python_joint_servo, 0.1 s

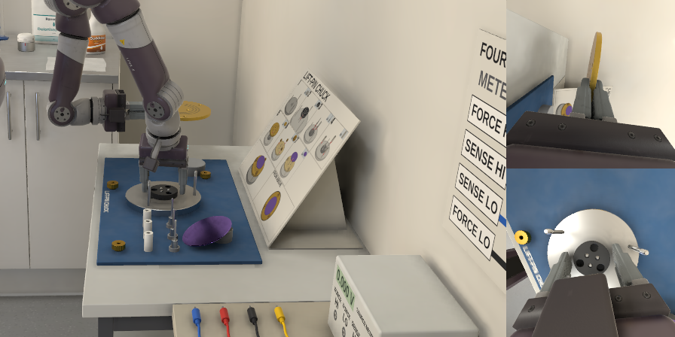R joints -15 41 46 67 48 26 -110, 479 -2 45, 5 35 -94, 99 -15 0, 68. L joints 25 41 81 69 -17 -100 -93, 468 310 118, 99 15 -1, 1 0 100, 8. Torso joints 842. Base. Camera 384 -1461 642, 18 92 -35, 98 -16 8
right.servo_j([-0.260, 0.713, 0.794, 1.163, 0.831, 0.453, -1.919])
right.gripper.move(0.068)
left.servo_j([0.441, 0.710, 1.409, 1.211, -0.296, -1.747, -1.628])
left.gripper.move(0.008)
torso.move(0.842)
base.move(0.000, 0.000, 0.000)

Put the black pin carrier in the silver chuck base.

right.servo_j([-0.248, 0.639, 0.779, 1.227, 0.793, 0.470, -1.870])
left.servo_j([0.441, 0.716, 1.411, 1.205, -0.297, -1.758, -1.628])
left.gripper.move(0.000)
